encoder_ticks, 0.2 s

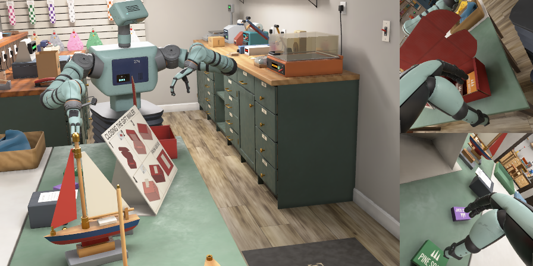R joints 54 51 -18 73 65 -94 61, 648 -411 147, -1 0 -100, 93 -36 -1, 69, tips 12 -1 105, 18 80 106, 3 80 105. L joints 55 66 -28 127 127 -90 12, 382 142 222, 0 0 -100, -12 99 0, 70, tips 13 2 105, 18 -80 106, 4 -80 105. Torso joints 232. Base. Camera 2535 -820 664, -87 42 -26, 45 89 -4
2660,2632,1846,2881,2791,983,2744,69,12,-1,105,18,80,106,3,80,105,2675,2795,1731,3494,3488,1021,2180,70,13,2,105,18,-80,106,4,-80,105,232,0,0,2048

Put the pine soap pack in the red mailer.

2609,2642,1852,2913,2778,1014,2744,74,12,-5,105,18,83,106,3,84,105,2675,2795,1732,3495,3488,1022,2181,70,12,2,105,18,-80,106,3,-81,105,232,0,0,2048
